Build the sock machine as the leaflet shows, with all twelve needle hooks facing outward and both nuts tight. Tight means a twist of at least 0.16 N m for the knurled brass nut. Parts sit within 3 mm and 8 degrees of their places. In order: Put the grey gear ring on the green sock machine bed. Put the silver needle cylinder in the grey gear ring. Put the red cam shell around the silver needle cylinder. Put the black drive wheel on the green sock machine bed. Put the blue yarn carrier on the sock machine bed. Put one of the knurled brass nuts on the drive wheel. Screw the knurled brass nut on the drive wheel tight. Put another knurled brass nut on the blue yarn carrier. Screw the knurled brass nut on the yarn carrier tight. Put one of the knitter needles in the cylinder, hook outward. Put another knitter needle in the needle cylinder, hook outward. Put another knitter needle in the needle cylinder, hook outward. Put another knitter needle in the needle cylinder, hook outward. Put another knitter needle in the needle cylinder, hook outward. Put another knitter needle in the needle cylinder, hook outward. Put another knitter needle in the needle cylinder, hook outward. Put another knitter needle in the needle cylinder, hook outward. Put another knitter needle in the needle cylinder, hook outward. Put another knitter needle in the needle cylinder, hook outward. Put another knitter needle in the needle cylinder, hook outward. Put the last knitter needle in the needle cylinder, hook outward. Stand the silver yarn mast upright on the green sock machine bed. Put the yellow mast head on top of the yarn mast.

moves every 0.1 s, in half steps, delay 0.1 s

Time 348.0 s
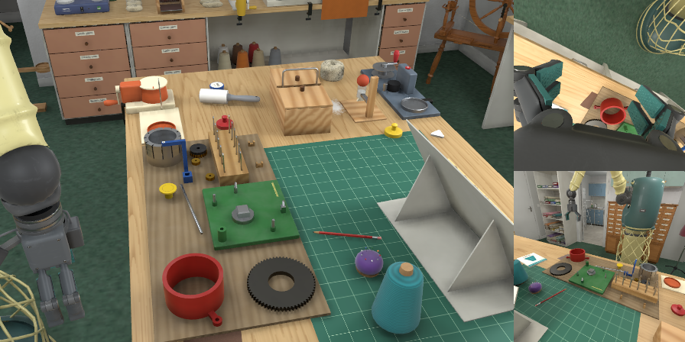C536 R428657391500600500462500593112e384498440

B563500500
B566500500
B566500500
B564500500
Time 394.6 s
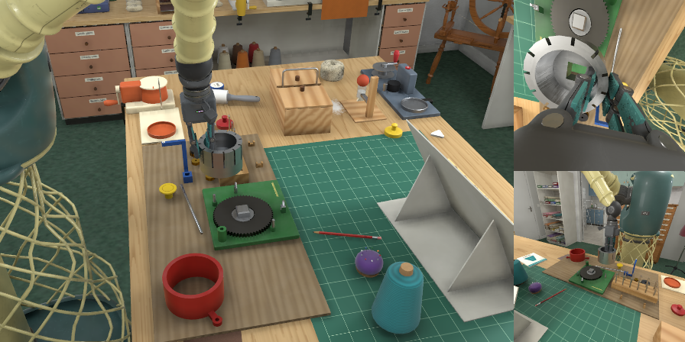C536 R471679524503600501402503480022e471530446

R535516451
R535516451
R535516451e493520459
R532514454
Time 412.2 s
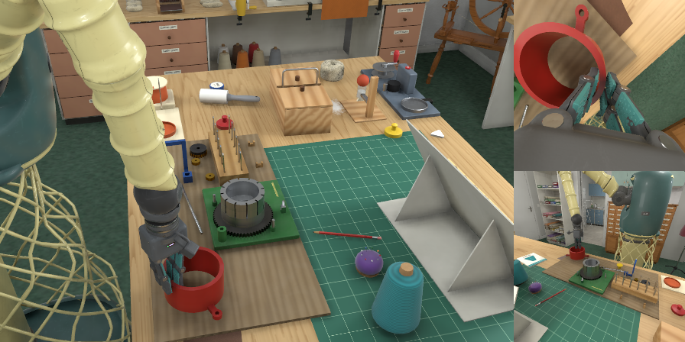C536 R457702439499600500420500441014e444530403

R500492503
R504482511
R507470517e497476519
R511456523
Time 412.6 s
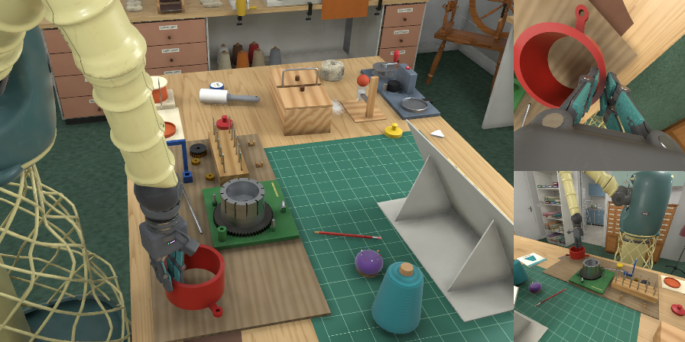C536 R458699440499600500420499440014e445527406

R513446530
R518444537501498496500e499442574
R520446541501496496500e499444579
R520452541503492497500e502452579
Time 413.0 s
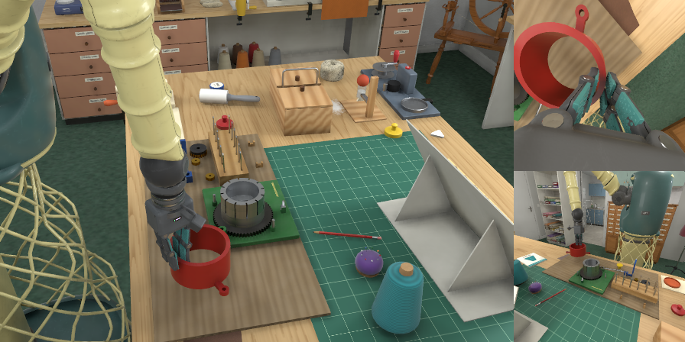C536 R461689447500600500420500439014e446514422

R521456545503488497500e496460565
R523460547503488497500e484472534
R523460547503488497500e474482499
R523460547503488497500
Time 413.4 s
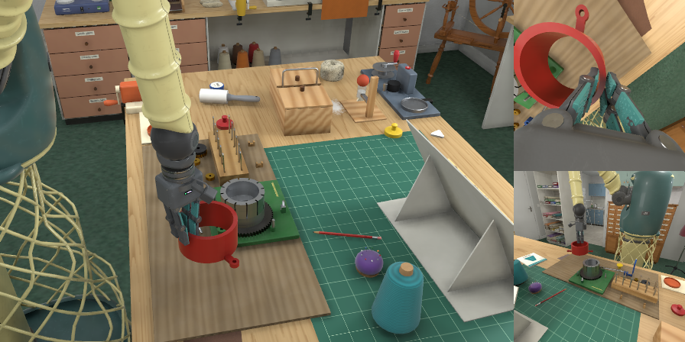C536 R466681457500600500426500432014e445508432

R524464548504488495500
R525472554504488495500
R525478556503490497500e497506495
R526484558503490497500
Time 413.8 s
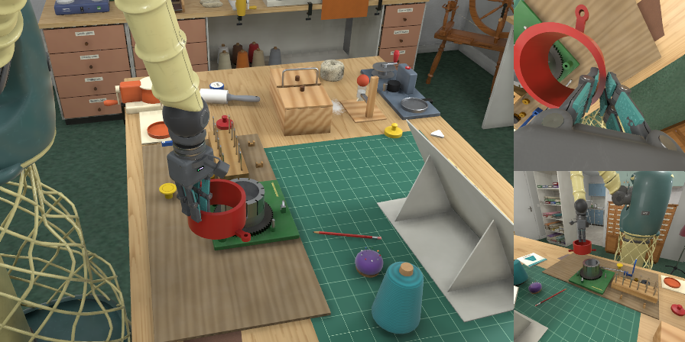C536 R472676469501600501433501426014e444506431

R528490556504492498500
R529494558504492498500
R531496559504490495500
R528494559504490495500
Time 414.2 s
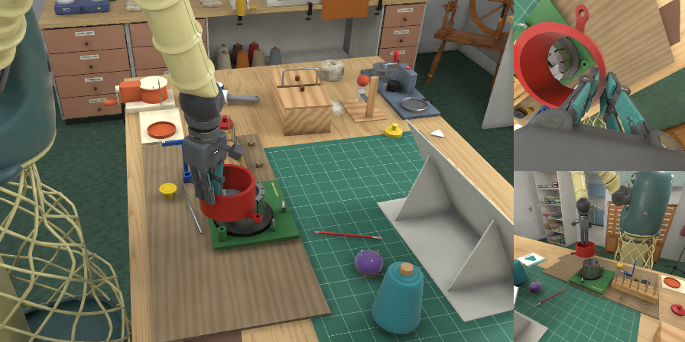C536 R477675479501600501437502422014e447509434

R525494559503492497500
R525494556504492498500
R526496555505492497500
R523496544503494497500
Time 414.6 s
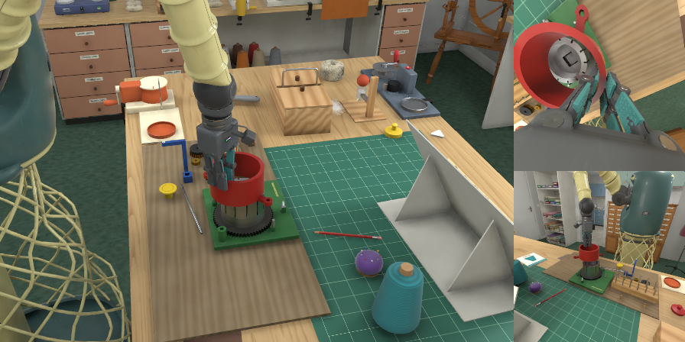C536 R484675493502600503443503418014e455511442

R515496532503496497500
R507496519
R500500506
R498508499
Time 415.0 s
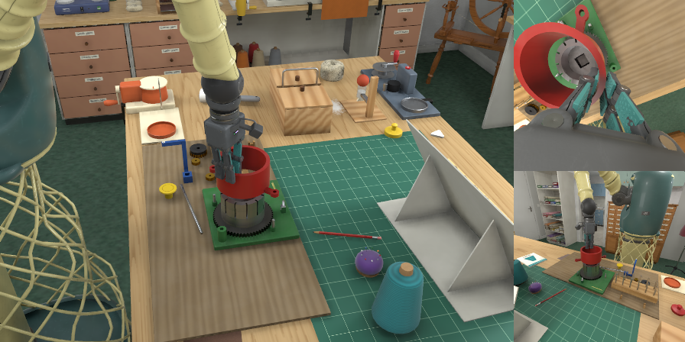C536 R486676497503600503445504417014e457512445

R498512499
R499512502e510514501
R499510502
R499506502
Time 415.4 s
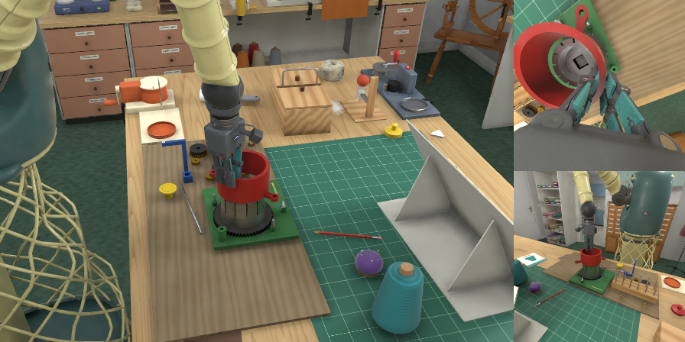C536 R486679497502600503444504417014e459514446

R499504502
hold
R500496500
hold
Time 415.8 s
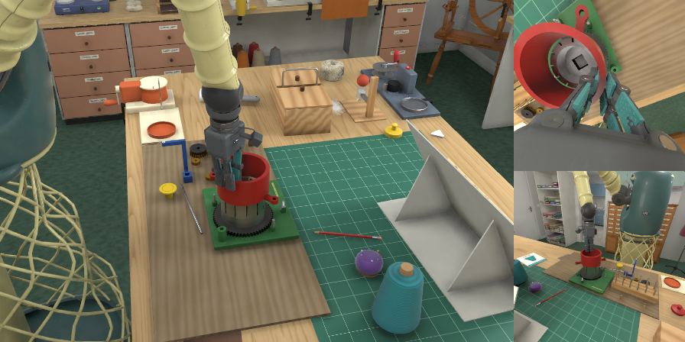C536 R486681497502600503444504417014e461515448

hold
R496496502503498500500
hold
R499498502
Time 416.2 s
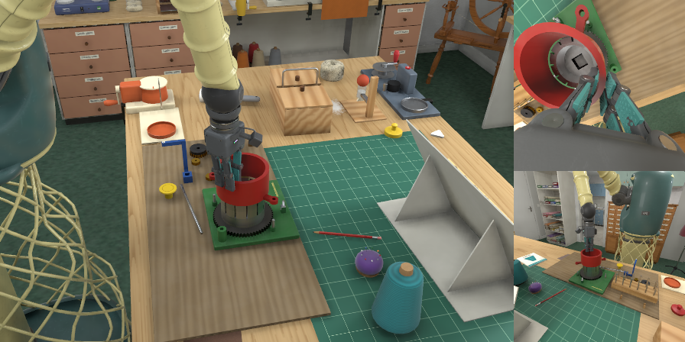C536 R486681497502600503445504416014e461515447

R499496502
hold
hold
hold
R500496500
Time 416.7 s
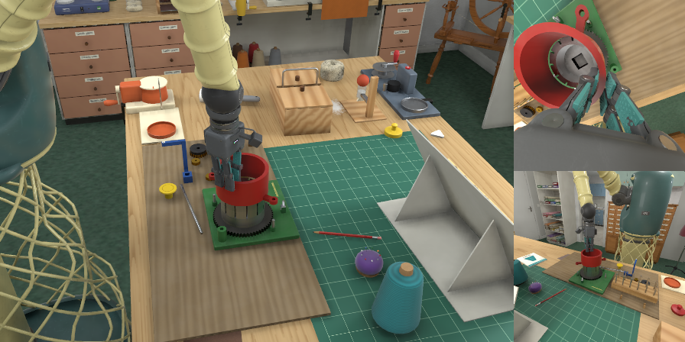C536 R486681497502600503445504416014e461516447

R500498500
R499500502
R499502502
R499502502
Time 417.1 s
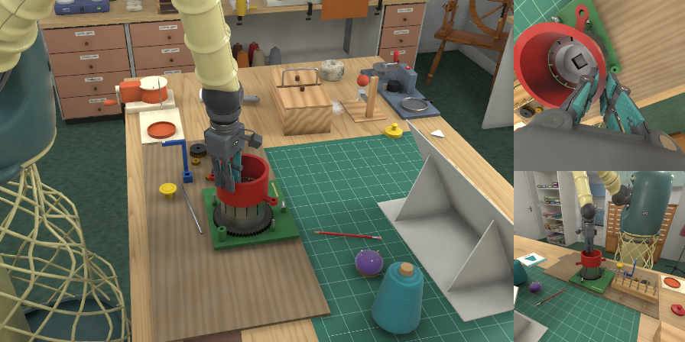C536 R486682497502600503445504416014e462516448

R499500502
R499500502
hold
hold
